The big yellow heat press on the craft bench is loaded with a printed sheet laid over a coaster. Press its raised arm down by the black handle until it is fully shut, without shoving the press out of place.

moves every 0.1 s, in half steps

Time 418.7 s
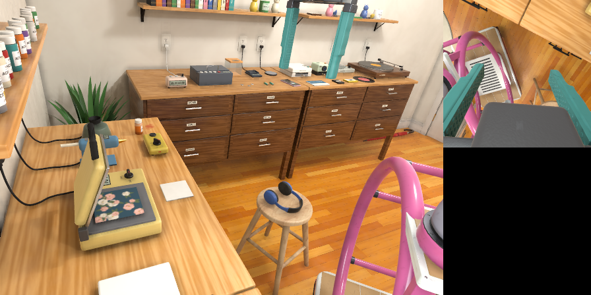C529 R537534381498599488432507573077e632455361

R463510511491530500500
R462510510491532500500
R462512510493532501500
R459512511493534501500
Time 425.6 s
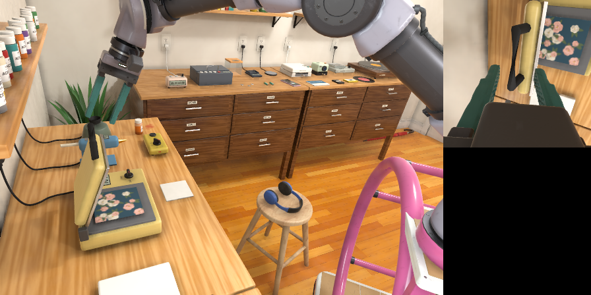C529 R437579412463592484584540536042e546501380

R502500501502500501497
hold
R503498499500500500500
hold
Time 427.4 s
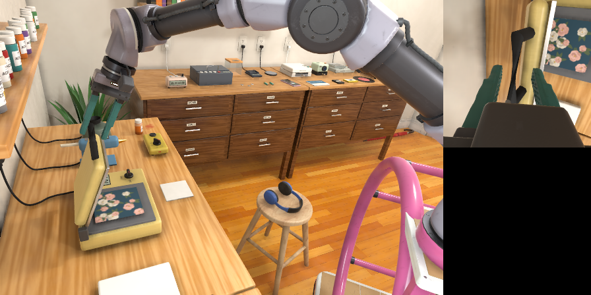C529 R432589410463592484584540536036e542507380

R496508498
R498504499
hold
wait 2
R500498500499500502495
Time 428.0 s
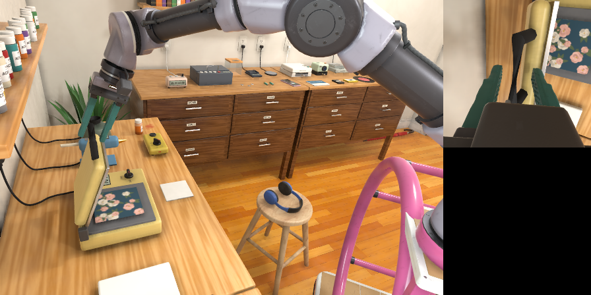C529 R431590410463592484584540536036e541509380

R498500499
R498500499500500500500
hold
R503498499
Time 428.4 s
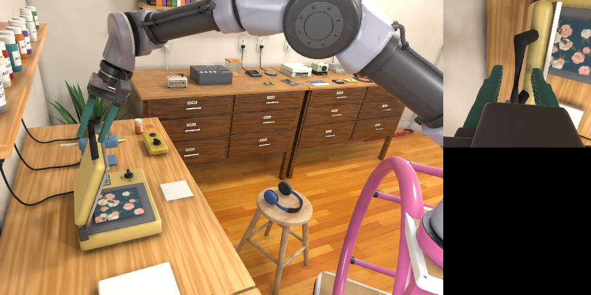C529 R431590410463591484584541536031e541510380

R504498500500500500495
hold
R502496501500500500495
hold
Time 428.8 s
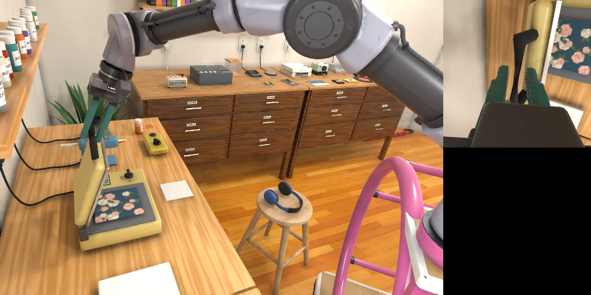C529 R431590410463591484584540536021e541510380

R502496501500500500495
hold
R504498502500500500495
hold
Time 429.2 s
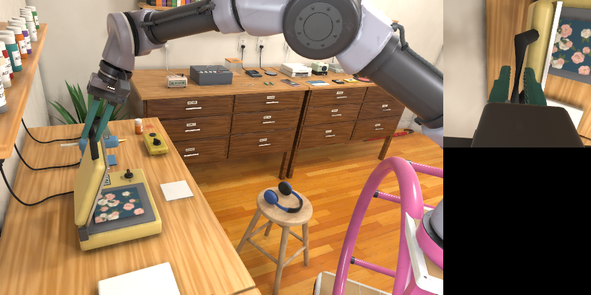C529 R431590410463592484584540536016e541510380

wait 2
R504498502499500502500
R505498503
R510498503498500504500
R513500504499500506500
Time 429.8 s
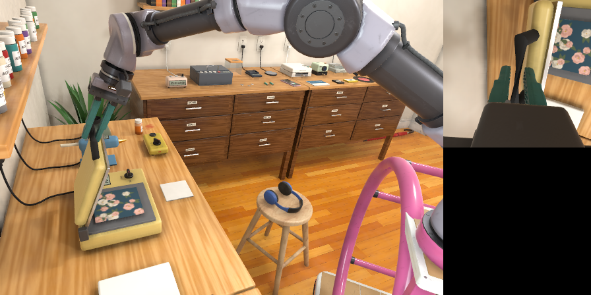C529 R431590410462591483583542536016e541509381

R519502507497500505500
R521502508497500505500
R522504510497500507500
R523504511496500509500
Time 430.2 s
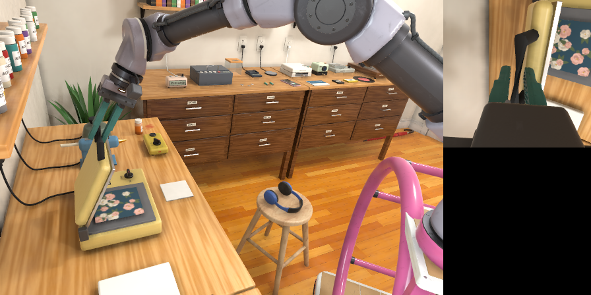C529 R434591411458589482581546536016e545504382

R525506512496500509500
R527506513496500509500
R528508511496500509500
R528508511496500509500
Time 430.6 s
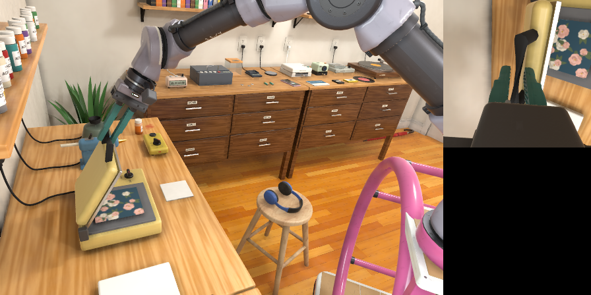C529 R438593413452585479578553534016e550499387

R526508510496500509500
R526508510496500509500e523486531
R526508510496500509500e524488534
R524508510496500509500
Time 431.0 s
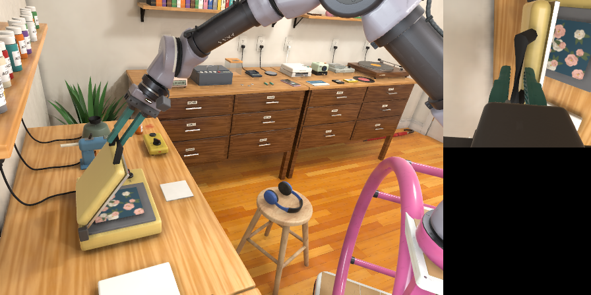C529 R442595415446581477574559532016e554496393

R522506509497500507500
R521506508497500507500
R517504506497500505500
R515504505497500505500
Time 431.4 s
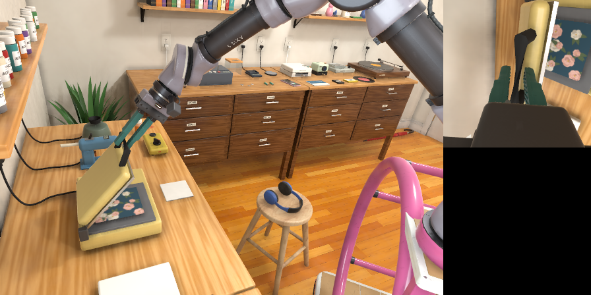C529 R446597416441577475570564531016e558495398

R511502505
R509500504499500502500
hold
hold
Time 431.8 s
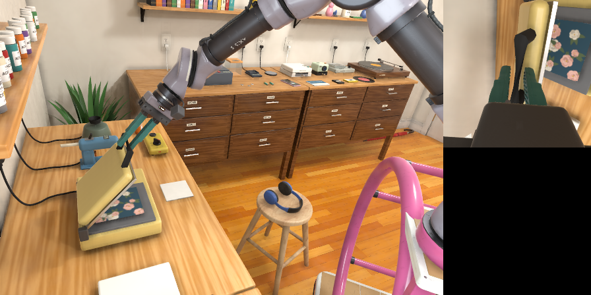C529 R447598417439575474569566530016e559495400

hold
R504498502
R505500503499500502500
R509502504
R511502505499500502500
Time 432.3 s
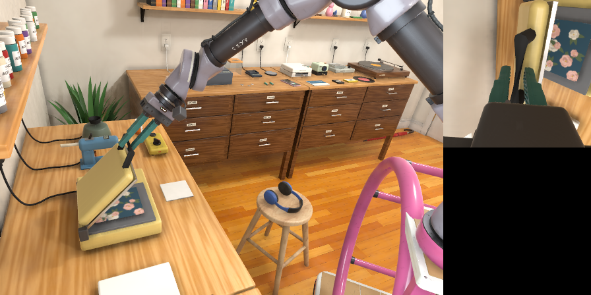C529 R448599417439574473568567530016e559495401

R513504506498500504500
R514508507498500504500
R519510507498500504500
R519512507497502505500
